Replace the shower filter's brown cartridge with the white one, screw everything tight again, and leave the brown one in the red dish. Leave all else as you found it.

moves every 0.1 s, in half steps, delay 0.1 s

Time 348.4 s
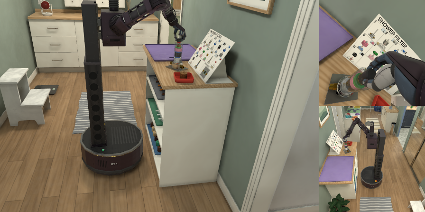C528 R542600691500600500600500493024t515522604i520558605m505560605r491536547l482535543e501529634

R501500497497630499500t498508498i499495499e480446653
R498498497497618499500t498512497i499494499m500492498
R496498497497576499500t499515496i499494498e499498572
R496500497t499514496
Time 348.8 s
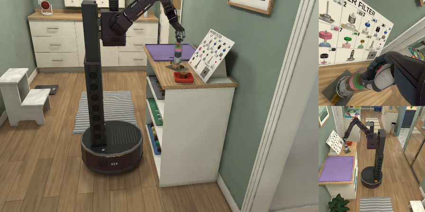C528 R542600690500600499561500421025t514521604i520557605m505560605r491536547l482535543e499523657

hold
R495500498500500500500
Rt499517495i498493499m499491497
R497498499500500500500t500520494i498491498m499489496
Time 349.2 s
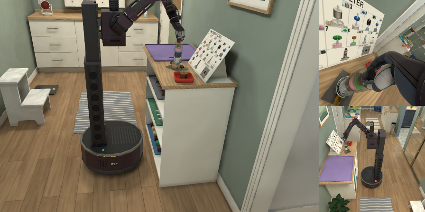C528 R542600690500600499556499417025t514521604i521557605m506559605r491536547l482535543e499523658

hold
hold
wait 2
R495500498500496500500t500511497i499495499m500494498
R495500498500486500500t500501500i500499500m500499500
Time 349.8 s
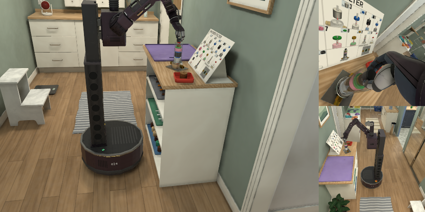C528 R542600690500600499556499417024t514521604i520557605m505559605r491536547l482535543e499523658

R495500498500446500500t500498500i500502500m500502500
R496500500500402500500t499496500i500504500m500504500
R494500501500374500500t498493500i500509500m500509500r500500501l500500501e497510385
R492498502500368500500t498493500i500509500m500506500r500498503e514552353
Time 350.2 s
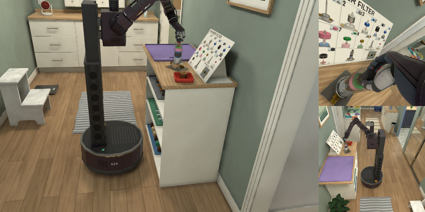C528 R542601690500600499586499449031t515517605i520560605m505562605r491536547l482535543e498523645

R495498503500368500500i500506500r500498506l500498504e518584343
R498498501502372499500t499498500i500502500r500499503l500499503
R498498501502378499500r500498503l501499505
R497496504502388499500r500499503l501499503
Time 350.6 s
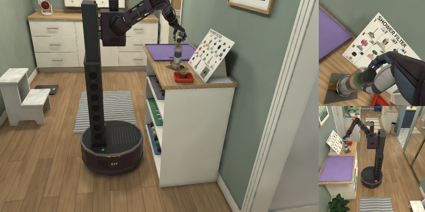C528 R542601691500600499594501534043t513511605i520567605m505567605r491535551l481534546e500537619

R498496505501392497500t500501500e505576440
R499496503503394496500l500500501e520596457
R501498497502394499500r500500501l500500501
R503498496503390501500r500500501
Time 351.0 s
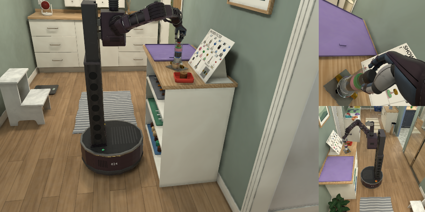C528 R541600692500600499547500588042t513512605i520567605m505567605r491533554l482533549e503553611

R501498502503384501500t500504500i500496500m500497500
R499500503502378499500t500505500i499495500m500495500
R499500503502378499500t500508500i499491500m500492500e543512577
R499498503502412499500t500504499i499497499m500498499e527484565
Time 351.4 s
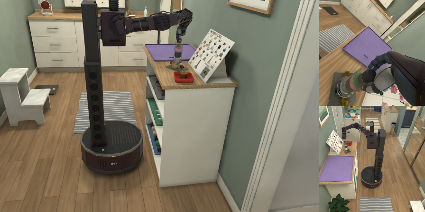C528 R541600692500600500469500595035t513516605i520563606m505563605r492533555l482533550e511561621

R497496504t501520495i499490498m500491497r500501499l500500499
Rt503533486i498484495m500485494r500500498l501500498e499486507
R496498500500506500500t506547473i498475491m499478490r500500497
R497498502498542501500t507547470i498475490m499477489l501501498
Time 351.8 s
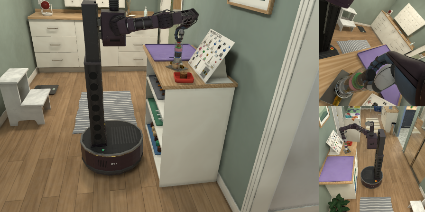C528 R541600692500600502444499583025t513521604i519558605m505559604r492534554l482533549e512558625

R496498505497588499500t508547469i497474489m500475488r500500498l501500498e463476438
R496498505499616498500t506544473i493479491m501477490r500500498
R496498505501620497500t506539479i492485494m498480492r500500498l500500498e447444447
R500498504502612499500t504532485i498486495m500484494r500500498l500500498
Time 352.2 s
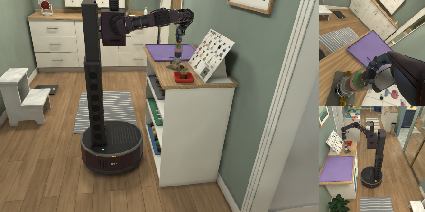C528 R541601692501600500501500600022t513522604i519556605m505559604r492533551l483533547e504551614

R502498503502600499500t503524491i500489497m500488496r500500498
R502498503500592500500t501516496i498494499m501492498r500501498l500500498e467414523
R499500503501590502500t500508499i498498500m501496500r500501498e479430532
R499500503501590502500t499505499i498499500m500497500r500501498l500501498e499470526
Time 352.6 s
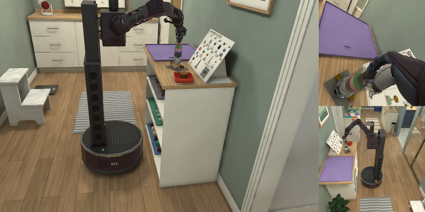C528 R542600692501600500564499577024t514521604i520557605m505559605r492534549l482533544e498536617

R501500502500590500500t500504499r500501499l500501499e519508522
R503500501500604500500t501503499i499499499m501497499r500501500l500501500e531508542
R501500502500618500500t501504499i499498499m500495498r500501502l500500502e526480579
R499502503500628500500t500510498i499495499m500493498e511446618
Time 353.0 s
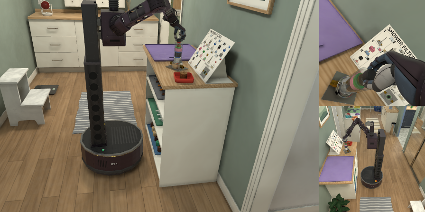C528 R542600691500600500598500521026t514520604i520558605m505560605r492535548l482534543e502535626

R498502501498630501500t501519495i499490498m499489497e489424648
R497500499497630499500t502531488i498485495m500484494e477432655
R499500498497626499500i498484495r500500499l500501499e487470633
R497500499499586498500t500513497i499494499m500493498
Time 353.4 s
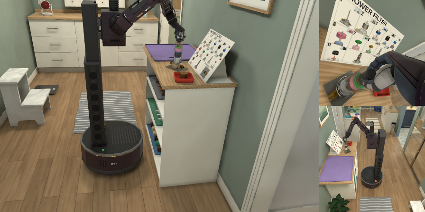C528 R542601690500600499578499437024t515522604i520557605m506559605r492535549l482534545e499523654

R496500500500534500500t500498500i500501500m499501500r500500499l500499500
R496498500500466500500t500496500i500504500m499503500r500500501l500499501
R496500500500412500500t500495500i500505500m500505500r500500501
R496500500501380502500t498492500i500508500m500508500r500499502l500500501
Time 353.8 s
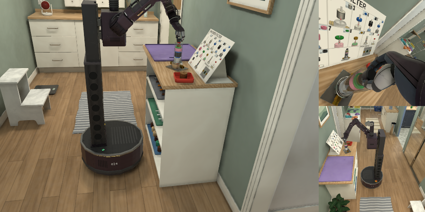C528 R542601690500600498571499429029t515519604i520560605m505561605r492535549l481533545e499523652

R495500503501370502500t498492500i500506500m500505500r500498503l501499502e509540360
R496498505503368501500t498496500m500502500l501499502e518578343
R497498502502368499500i500501500r500499503l501499502
R497498499503378498500
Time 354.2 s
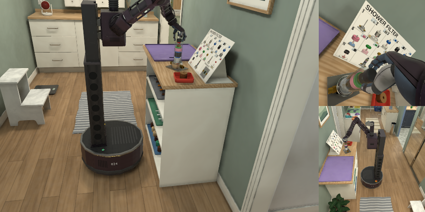C528 R542601691499600499600501509042t513511605i520566605m505567605r492533552l482533547e501534625

R497496502503388498500r500500502l500500501
R499496503503396498500l500500501
R501496502503398496500r500500502l500500501e513586454
R503496501503398498500l500500501e524600468
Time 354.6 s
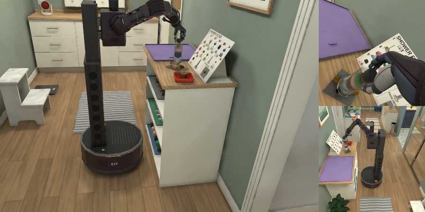C528 R541601692500600499567501574042t513512605i520566605m505566605r492533554l482532548e501546612

R501498497502394499500l500500501
R502498499502386499500
R498498501502382499500t500505500i500495500m500495500l500500501
R499500503503376501500e544522570
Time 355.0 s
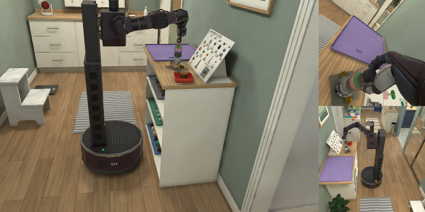C528 R541601692500600500499500600042t513512605i520566605m505566605r492533555l482532549e508560616

R499500503503394501500t500507500i500493500m500494500e535490574
R499498503502440499500t501514497i499494499m500494498r500501499l500501499
R497496502499482498500t500503500i500497500m500497500r500501500l500501500e502482515
Rt500508498i500496499m500497499
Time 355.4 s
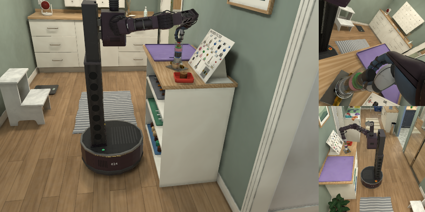C528 R541601693500600502444498583028t513519604i520559605m505559604r492534555l482533549e512558625

R496498500497526499500t502527490i499486496m500488496r500500498l501500499
R497498502497572499500t506544477i497477492m499478490l501500498
R497498502499608498500t507546471i497476490m499476488e455466431
R497498502502620499500t507546472i497475490m499475488r500500498l500500498
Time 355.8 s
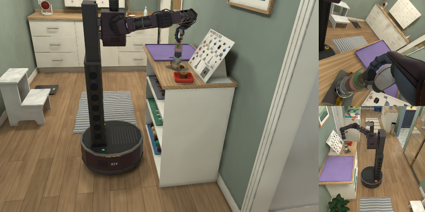C528 R541601692500600500472500596024t513522604i520557605m505559604r492534553l482533548e507555617

R497496504502616499500t506541476i497478491m500478490r500500498l500500498
R500496504502606499500t505534483i496483494m502481492r499500498e458428487
R501498502502594499500t502527489i501485496m503485495r499500498l500500498
R498498501500590500500t499519494i498490498m504490497r500500498e476434523
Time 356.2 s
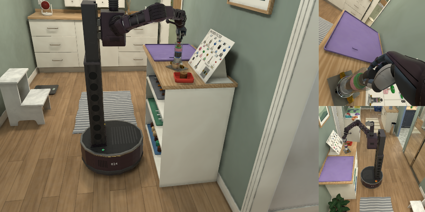C528 R542601692501600500546499589022t515523604i520557605m503558604r492534551l482533546e499541614

R497498502498590501500t497511497i498494498m501493498r500500498l500501498e497470523
R499498503500592500500t497507499i499495499m502494499r500501498e513494527
R501498502500600500500t499505499i499497499m501495499r500501498l500501498
R500498500500616500500t500504499i499498500l500501499
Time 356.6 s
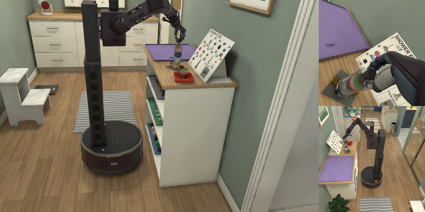C528 R542601692501600500589499545025t512521604i521557605m505560605r492534549l482534544e500536620

R499500503500626500500t500505499r500501499e514448611
R499500503500630500500t500509498i498495499m500492498e499434638
R498500501498630501500t501517496i498491498m500489497e483434654
R498498501497632499500t502523493i498489497m500487495e485460646
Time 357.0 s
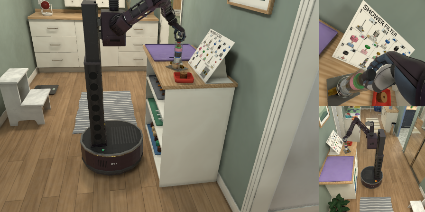C528 R542601691500600500593500463026t512520604i520558605m505559605r492535548l482535543e500525645

R497498502499604498500r500501500
R497498502500554500500t502520494m500488496
R496498500t502517495i499491497m500490496r500501499
Rt502515496i499492498m500491497
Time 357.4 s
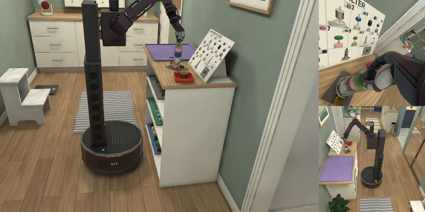C528 R542601690500600499556499417025t512521604i520557605m506559605r492536548l482535543e500524658

Rt501513496i499494498m499492497
Rt500509498i499495499m500494498
R497500502500498500500t500503500i499498500m500498500
R497500502500488500500t500499500i500501500m500501500
R497500502500446500500t500497500i500503500m500503500e491488464
